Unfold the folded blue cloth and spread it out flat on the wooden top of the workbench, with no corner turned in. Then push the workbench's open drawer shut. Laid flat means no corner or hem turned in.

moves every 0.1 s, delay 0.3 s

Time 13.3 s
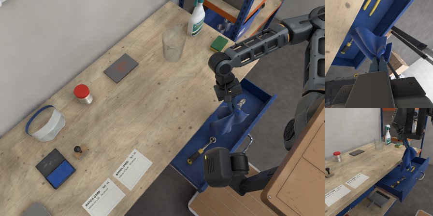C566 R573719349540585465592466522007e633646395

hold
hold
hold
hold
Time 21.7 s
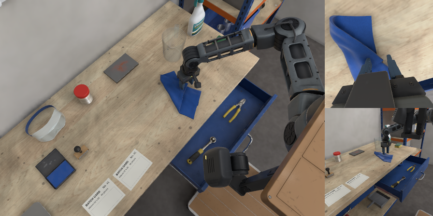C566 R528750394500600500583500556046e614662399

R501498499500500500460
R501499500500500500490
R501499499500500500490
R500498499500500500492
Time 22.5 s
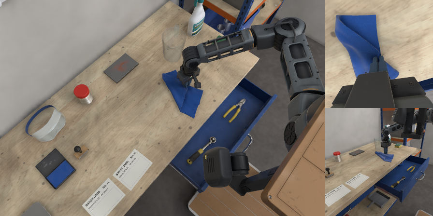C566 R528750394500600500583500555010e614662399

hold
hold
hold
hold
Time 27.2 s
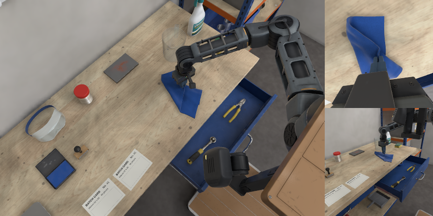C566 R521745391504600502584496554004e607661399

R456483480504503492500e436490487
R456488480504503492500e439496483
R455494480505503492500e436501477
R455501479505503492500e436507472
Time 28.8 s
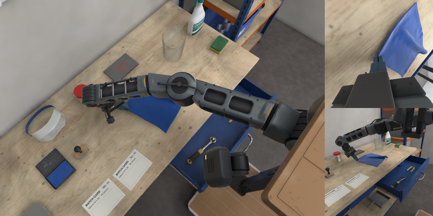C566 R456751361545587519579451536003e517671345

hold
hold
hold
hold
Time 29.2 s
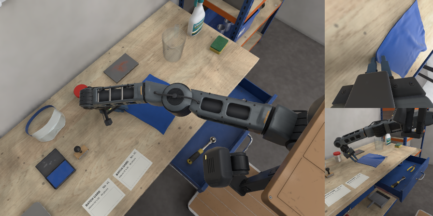C566 R454752361546586521579450535025e513674336

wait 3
R503498501
hold
R503498501
hold
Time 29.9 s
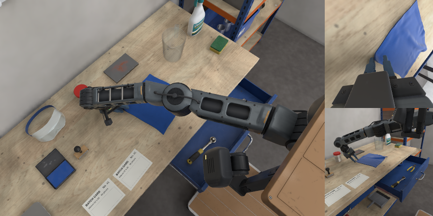C566 R454752361546587521579450535025e514674337

hold
hold
R500484499
R499471498500500500505
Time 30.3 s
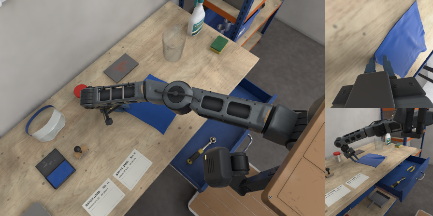C566 R455752361546587521579450535025e514674338

R507473501498499502500e511476533
R518484503497498503500e524476548
R526488506497497504500e532482553
R532490505496496506500e538484554
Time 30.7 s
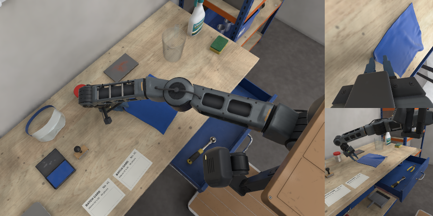C566 R454745361545587521579450535025e516668345

R540492507494495507500e547485556
R548493508493494507503e555487555
R551492508493493508500e561489551
R553493509493493509503e565491546
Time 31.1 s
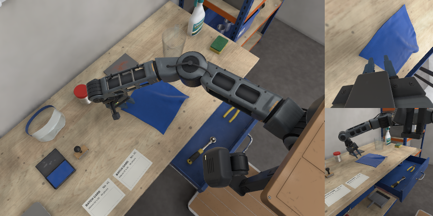C566 R463741363539590519580457541030e527661363

R554491509492493509500e568490540
R554492509492493509503e569495533
R553491509492493509500e573495528
R553492508492493509503e572498521
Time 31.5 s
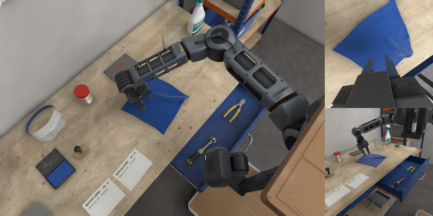C566 R483738366525596514580471552036e552656385

R554493508493492509500e575499516
R553490508493492509503e576500509
R553491508492493509500e579501503
R553490508492493509503
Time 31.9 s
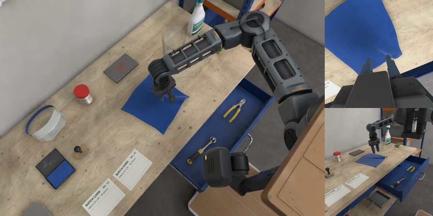C566 R508734371509600504576491564042e590653398

R553491507493493509500
R541493505495494507500
R520496502497497503500
hold
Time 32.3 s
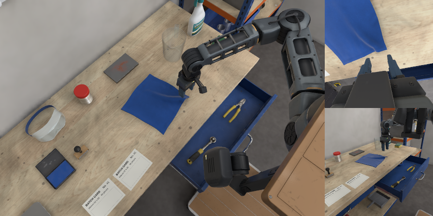C566 R528731375497600495570506571048e616654399

hold
hold
hold
hold
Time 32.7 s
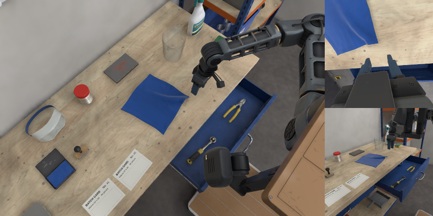C566 R538730376491599490565514575048e632655396

R500499498
hold
hold
hold
R492507502502499499460
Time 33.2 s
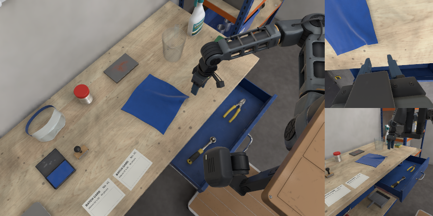C566 R538730376491599490565514575048e631655396

R485516505504497497460
R482521506505496496460e468505507
R483520506505496496500e469503506
R484519506505496497460
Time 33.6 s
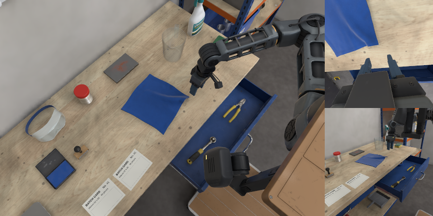C566 R536732377492599491565512576048e630656396

R485518505505497497467
R488517504503498498500
R491516502502499499500
R496515501
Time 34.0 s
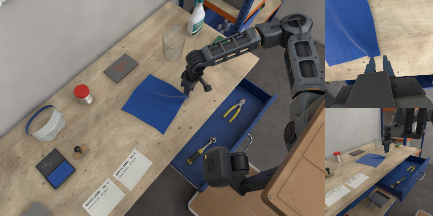C566 R529742380498600498560503580020e616658399

R498514499
R498514499
R499513500
R505507504e503503499
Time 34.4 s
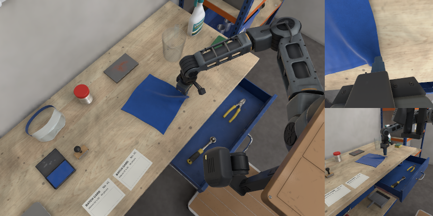C566 R525750381500600500559500580000e610664399

R511501508e510496500
R514499511
R514499510
R515498511
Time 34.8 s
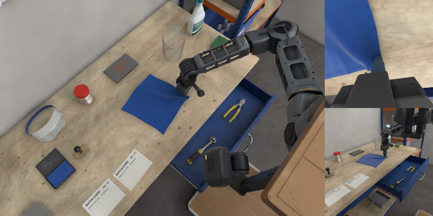C566 R527754383500600500559500580000e611665398

R514499510
R508499506
R503499501
hold
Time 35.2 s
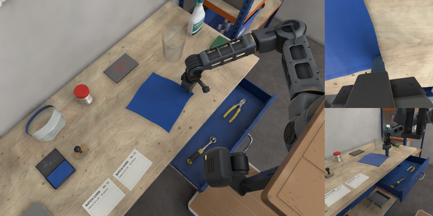C566 R532754387500600500559500580000e617664398

hold
R501486499
R502474499
R508470499499500500500e511479500
R518473499498501501500
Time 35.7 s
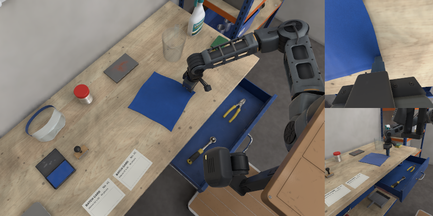C566 R533752388500600500559500580000e618663398

R530475499497502502500
R539478499496503503500
R544479499496504504500
R545480499495504504500
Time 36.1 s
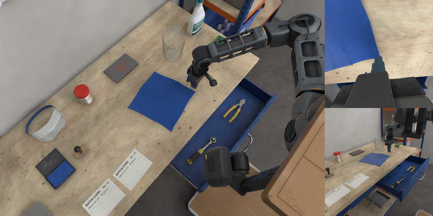C566 R540741388498600498561503580000e628656397

R544479500495503503500
R541481499496503503500e544486476
R526488498
R510495499
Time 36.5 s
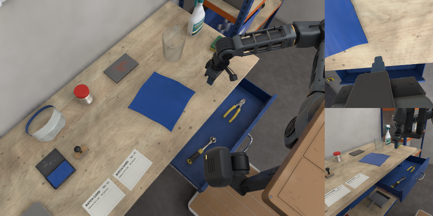C566 R559732389492599492564511576000e651652388

hold
hold
hold
Re495490502
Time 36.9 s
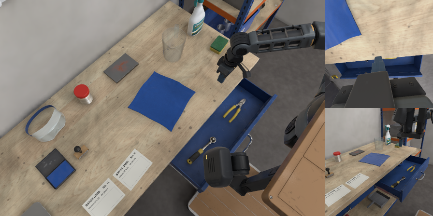C566 R565730389491599490565514575000e658649384

Re495481502
Re494478502
R505499498499500501500e501485498
R524506495496500503500e523503485
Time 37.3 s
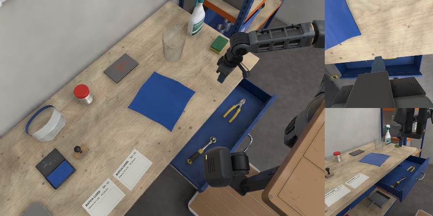C566 R565730389491599490565514575000e657645384

R543512491494500504500e543516471
R551515489494500505500e551516462
R551515488494500506500e548514458
R551515488494500506500
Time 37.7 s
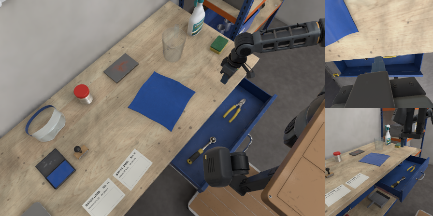C566 R575733387488598485565519574000e666645378

R552516489494500506500
R552515489493500505500
R552515489493500505500
R552515489494500505500e524510459
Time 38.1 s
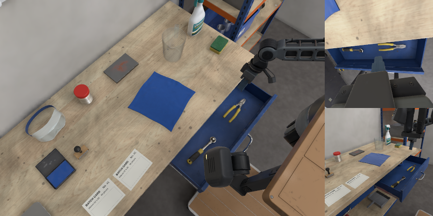C566 R596740383479595477562532572000e685651359

R551515489494500506500e520510461
R552514489493500505500e516511465
R551515489493500505500e511500475
R548517488494500505500e505487489
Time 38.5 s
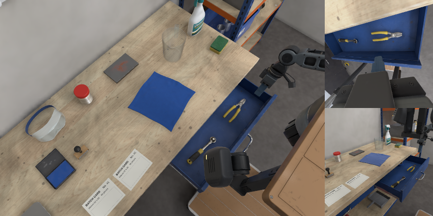C566 R618747379471590468559543568000e696656342

R544520490495500505500e501482499
R535529491498501505500e499497502
R524538493501503505500e499509502
R512544494503504504500e499519501
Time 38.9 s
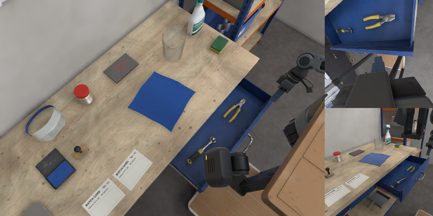C566 R637754376465585460556553564000e699655335

R501541500505505505500e499524499
R488526510507506507500e499520498
R478513519509508509500e499515498
R473506523510509509500e499514498
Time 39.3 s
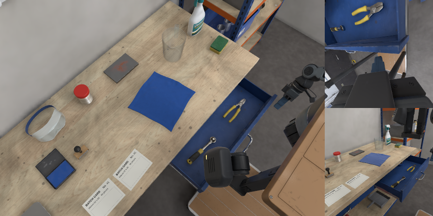C566 R645771373457582463554557562000e698658335

R470507526511508510500e497516502
R472508524513503510500e497521499
R474508523515498509500e496524498
R474508521517495509500e495526498
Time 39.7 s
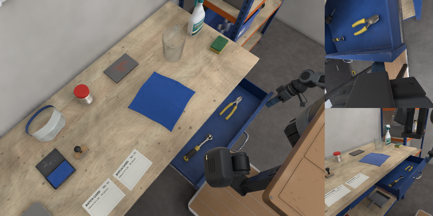C566 R636777381443579479554556563000e698666335

R474509521517495509500e493528500
R475510520516495509500e492527501
R477508520517495508500e491524503
R476508520517495508500e490527502
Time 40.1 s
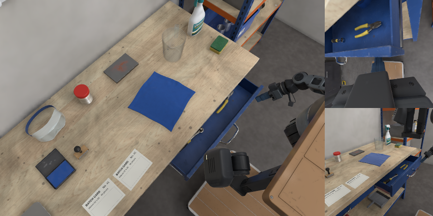C566 R624781392431572495543546578000e695678334

R475508520517495509500e488530502
R474509520516495509500e485531503
R475509520516495508500e483534502
R475509519517495508500e480539498
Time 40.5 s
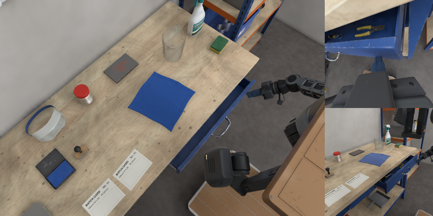C566 R615784401422562506532531590000e691689335

R476508519517495509500
R476507518516495509500
R477506516514496507500e472540496
R481504514508498504500e477530498
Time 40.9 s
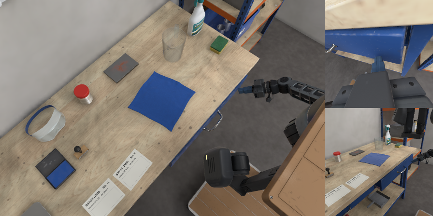C566 R605788409414549514522511597000e683705334

R484502511e483519502
R487501510500500499500e489508507
R489500508
R495498505
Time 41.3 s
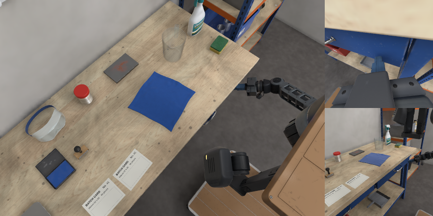C566 R597790415410540517518500598000e674718333

hold
hold
R498497503
R496497504
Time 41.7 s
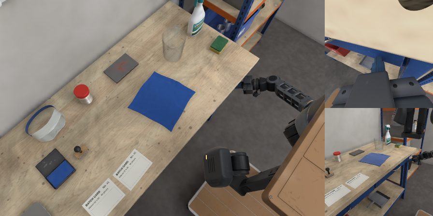C566 R594790417410541516518500598000e672719335

R495497504
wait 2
R508495500498501498524
R521494495495501495540
R531494489494501493540e521478496
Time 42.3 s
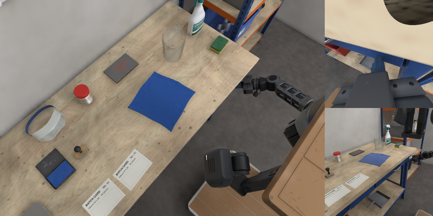C566 R594790418410541515517500599000e671719335

R532494487494500493540e522476496
R532493487494500494540e520476497
R531494488494500494540e518475500
R531493488494500493540e518470503
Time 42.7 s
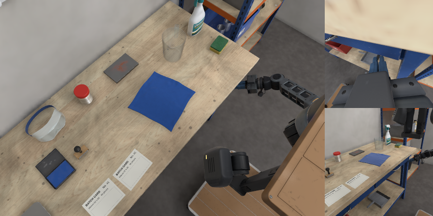C566 R601789416413547514518504598011e677713335

R530494488495500494540e516471503
R519495492497500496540
R507498496499500499538
hold
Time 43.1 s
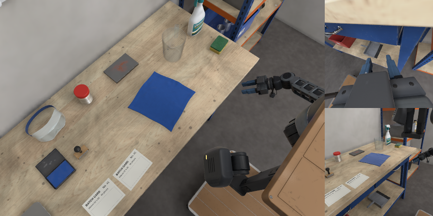C566 R616787410419558509519512597052e686699335

R500499499500500500500
R500498500
hold
hold
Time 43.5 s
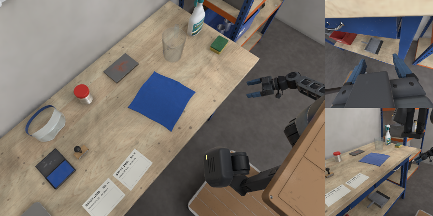C566 R619787409420559508519513597083e687698335

hold
hold
hold
hold
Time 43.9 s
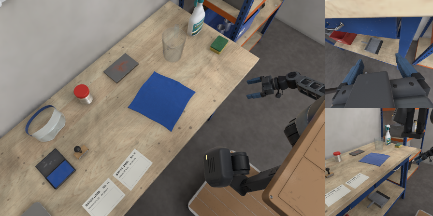C566 R619786409420559508519513597094e687697335

hold
hold
hold
hold
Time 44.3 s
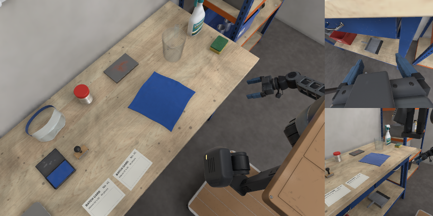C566 R619786409420559508519513597094e687697335

hold
hold
hold
hold
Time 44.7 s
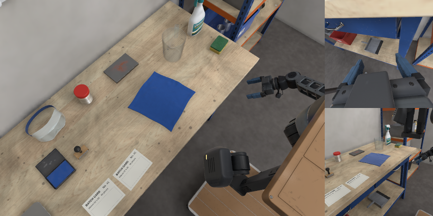C566 R619786409420559508519513597094e687697335

done
